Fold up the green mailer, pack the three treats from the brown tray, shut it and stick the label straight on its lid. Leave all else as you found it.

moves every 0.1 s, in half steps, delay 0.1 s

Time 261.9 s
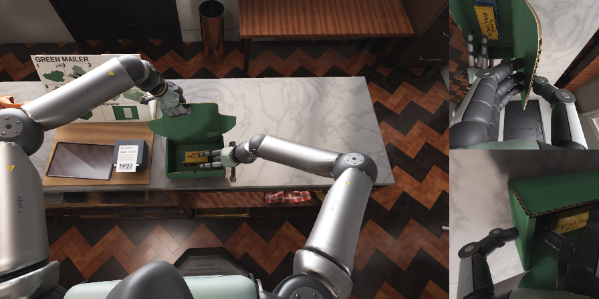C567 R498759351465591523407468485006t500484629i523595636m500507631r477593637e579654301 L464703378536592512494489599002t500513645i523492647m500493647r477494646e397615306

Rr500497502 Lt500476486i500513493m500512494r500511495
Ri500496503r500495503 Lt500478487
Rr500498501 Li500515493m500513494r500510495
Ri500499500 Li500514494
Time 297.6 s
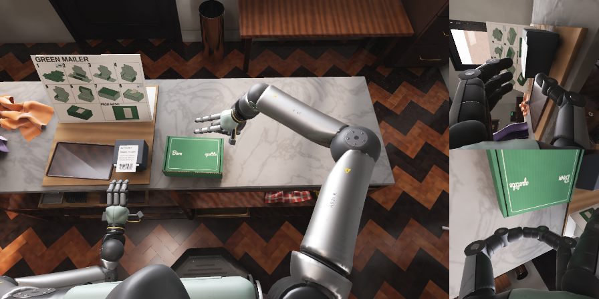C567 R497725366459591504409459501000t500491629i523599632m500503630r477599632e571632308 L404747319497509600500600491035t500527645i523474646m500474646r477474646e353696230

R500500500t500514490i500493505r500493505 L499500502
R500500500i500493505m500479483r500494505 L502500501
R501500498i500493504r500495504
Ri500493504r500494504 L501498498
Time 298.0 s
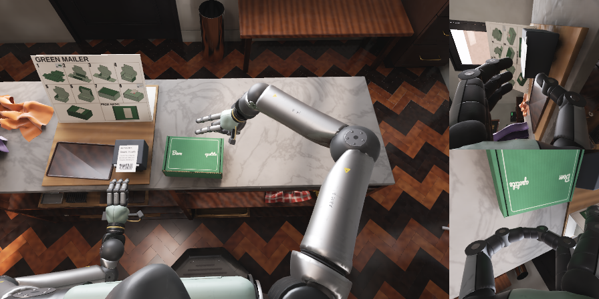C567 R497726366459591504409459502000t500492628i523592637m500503630r477592638e571632308 L404747319497509600500600491036t500528645i523474646m500474646r477474646e353696230

Ri500493504r500496502
Ri500493504r500499501
Ri500493503 L500500516
Ri500495502 L499506548e512512503
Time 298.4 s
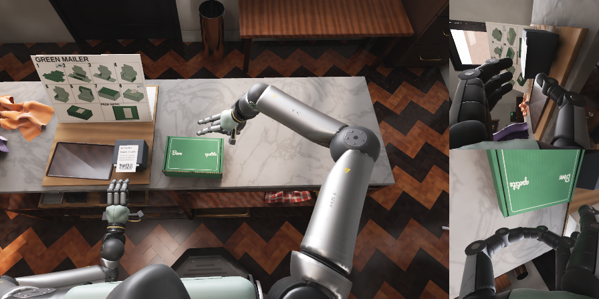C567 R497726366459591504409459502000t500492628i523584642m500503630r477585643e571633308 L404747319497509600500600491036t500528645i523474646m500474646r477474646e353696230

Ri500497501r500503498 L498506557e515516498
Ri500498501 L499504541500498500500e512512500
L501500529e508506507
L501500526
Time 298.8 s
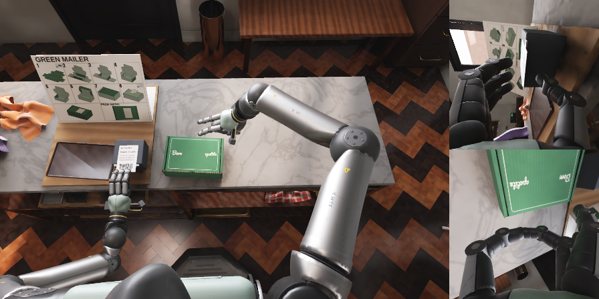C567 R497726366459591504409459502000t500492628i523579644m500503630r477587641e571633308 L404748330496508600500600492036t500528645i523474646m500474646r477474646e355698230

L499500521
L498498511
hold
L501498498
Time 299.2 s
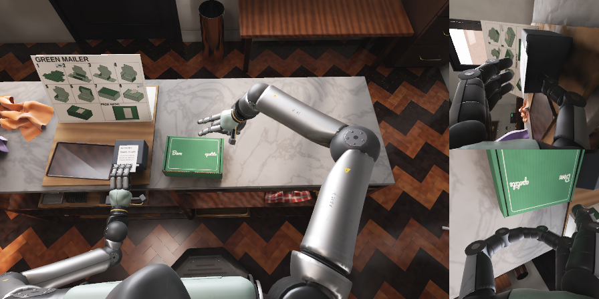C567 R497726366459591504409459502000t500492628i523577645m500503630r477587642e571632308 L404748334496509600500600491036t500528645i523474646m500474646r477474646e356699232

Lt500497500i500503500m500503500r500503500
Lt500496500i500504500m500504500r500505500
Lt500496500i500504500m500504500
Lt500496500i500504500m500504500r500505500
Lt500496500i500504500m500504500r500505500
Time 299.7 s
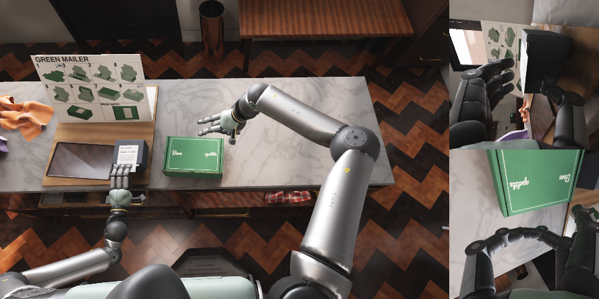C567 R497726366459591504409459502000t500492628i523577645m500503630r477587642e571632308 L404748335496509600500600491030t500525645i523477646m500477646r477478646e356699232

Lt500496500i500504500m500504500r500505500
Lt500496500i500504500m500504500r500505500
Lt500496500i500504500m500504500r500505500
Lt500496500i500504500m500504500r500505500
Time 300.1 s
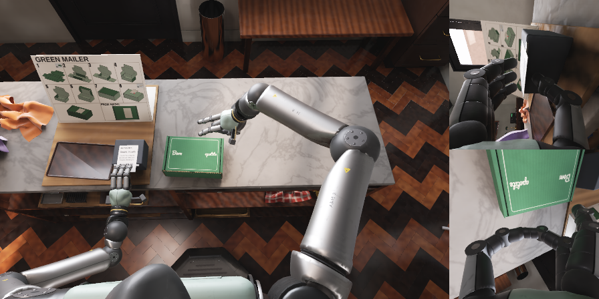C567 R497726366459591504409459502000t500492628i523577645m500503630r477587642e571632308 L404748335496509600500600491022t500521645i523481646m500481646r477483647e356699232

Lt500496500i500504500m500504500r500505500
Lt500496500i500504500m500504500r500505500
Lt500496500i500504500m500504500r500505500
Lt500496500i500504500m500504500r500505500
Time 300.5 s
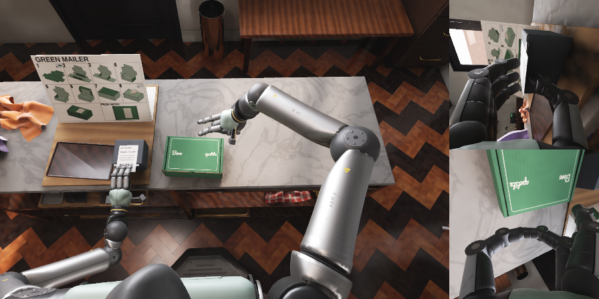C567 R497726366459591504409459502000t500492628i523577645m500503630r477587642e571632308 L404748335496509600500600491013t500517645i523486646m500486646r477488647e356699232

Lt500496500i500504500m500504500r500505500
Lt500496500i500504500m500504500r500505500
Lt500496500i500504500m500504500
Lt500496500i500504500m500505500r500501499
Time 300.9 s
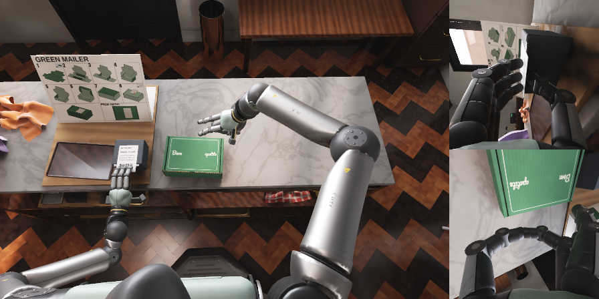C567 R497726366459591504409459502000t500492628i523577645m500503630r477587642e571632308 L404748335496509600500600491005t500513645i523490646m500490646r477493647e356699232

Lt500496500i500505500m500505500r500500499
Lt500496500
Lt500499500i500500499m500500499r500502500
L501492498t500496498i500502499m500502499r500504499
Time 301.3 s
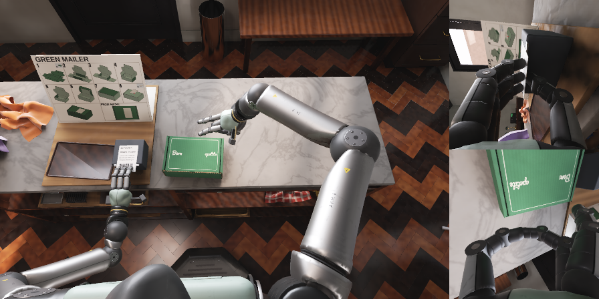C567 R497726366459591504409459502000t500492628i523577645m500503630r477587642e571632308 L404748334496509600500600491000t500510645i523494647m500494647r477494646e356699232

L500484500t500492496i500504498m500504498r500506498
L502474501t500490495i500505498m500505498
L501464503i500505498m500506498r500506498
L501456505498502499500
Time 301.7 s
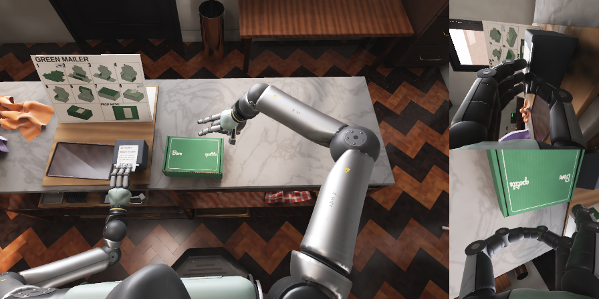C567 R497726366459591504409459502000t500492628i523577645m500503630r477587642e571633308 L404745335496509600500600491000t500508644i523496646m500494646r477496646e355698232

L502446513496500500500t500493497m500507497r500503499
L501440517491500499500m500508497
L500434516488500500500
L499432509486500501500
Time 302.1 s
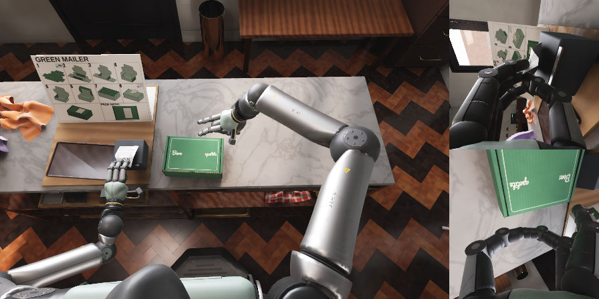C567 R497726366459591504409459502000t500492628i523577645m500503630r477587642e571632308 L404733338497514599501599486000t500507644i523499644m500493647r477500645e348690233

L500430496487500499500i500501500e466452510
L502446489491500499500m500509496
L501474494
L501492498
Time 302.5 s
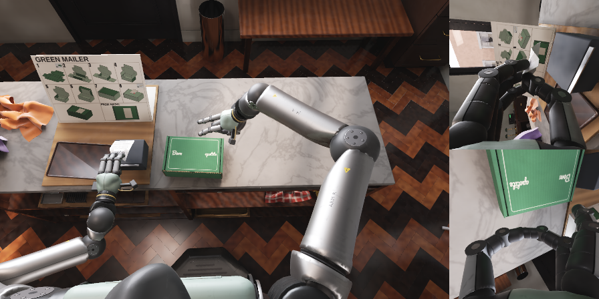C567 R497726366459591504409459502000t500492628i523577645m500503630r477587642e571632308 L404721338496522597501598478000t500507644i523499645m500493647r477500645e343683235

L501498498
hold
L521502501500502500500
L555508510
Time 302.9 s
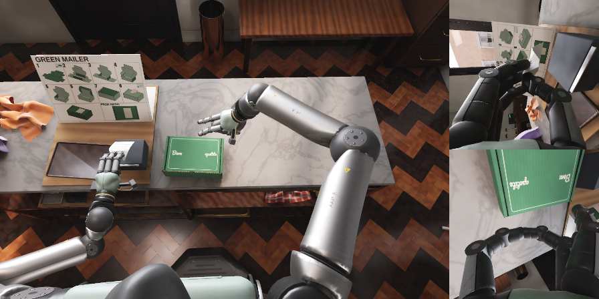C567 R497726366459591504409459502000t500492628i523577645m500503630r477587642e571632308 L404720338496522597501598478000t500507644i523499644m500493647r477500645e343683235

L581510516500502500500
L590508517500502500500
L587506515500504500500
L585506514e565552532
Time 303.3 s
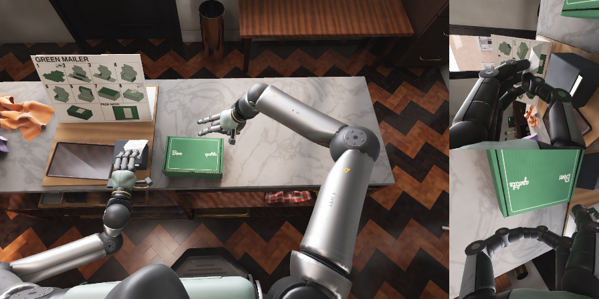C567 R497726366459591504409459502000t500492628i523577645m500503630r477587642e571632308 L419722341498522597500597478000t500507644i523499644m500493647r477501645e354696239

L583506513500504500500e570548535
L585508514e570544531
L584510515500502500500e576540529
L589510518500504500500e578536530
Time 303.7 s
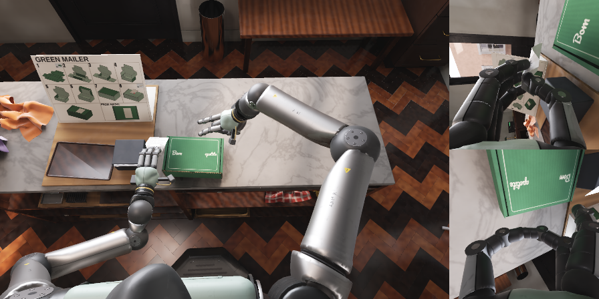C567 R497726366459591504409459502000t500492628i523577645m500503630r477587642e571632308 L437724345501522597500597478000t500507644i523499644m500493647r477501645e369707245

L588510520e578530530
L589510518500504500500e580526529
L583514510e574520521
L574526500497502501500e570518512
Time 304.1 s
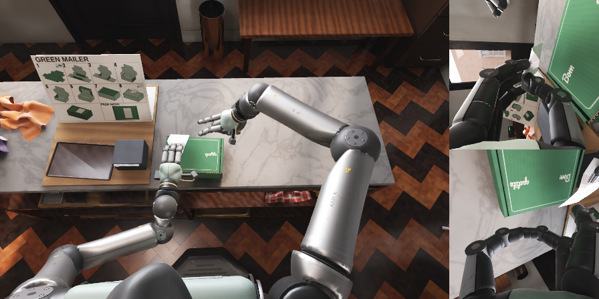C567 R497726366459591504409459502000t500492628i523577645m500503630r477587642e571632308 L457727350503522597499597478000t500507644i523499644m500493647r477501645e387714251

L550532495496500500500t500494498m500510496r500501500e549512504
L520532493496500500500
L502526492493500500500
L497518489488500500500
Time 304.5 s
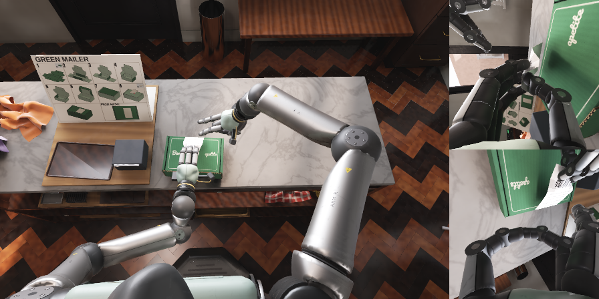C567 R497726366459591504409459502000t500492628i523577645m500503630r477587642e571632308 L469734350503525597499597475000t500507644i523499644m500493647r477501645e398717252

L497516486487500499500i500501500m500511495r500501500
L498514485486502501500
L498514485487502502500
L498512485488500500500
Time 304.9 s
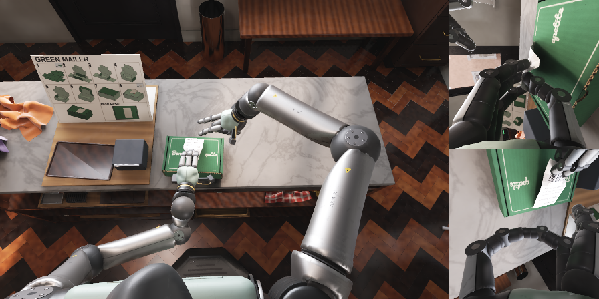C567 R497726366459591504409459502000t500492628i523577645m500503630r477587642e571632308 L468738347503534594498594466000t500507644i523500645m500493647r477502645e397717251

L498512487491498499500
L498510487491500499500
L499508490493500500500
hold
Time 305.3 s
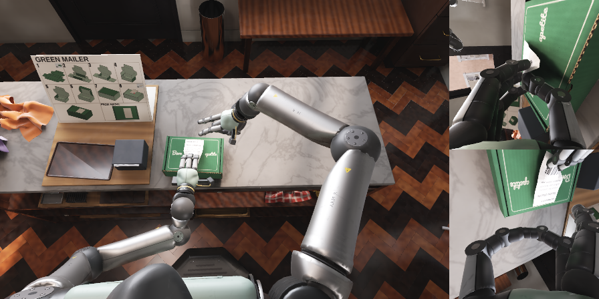C567 R497726366459591504409459502000t500492628i523577645m500503630r477587642e571632308 L468741345503541591498591459000t500507644i523500645m500493647r477502645e397718249

L499500497
hold
hold
hold
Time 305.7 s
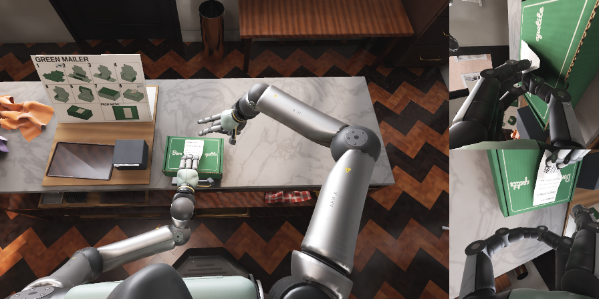C567 R497726366459591504409459502000t500492628i523577645m500503630r477587642e571632308 L468742344503542591498591458000t500507644i523500645m500493647r477502645e397718249

hold
L498498496
Lm500512495
L498498496
hold
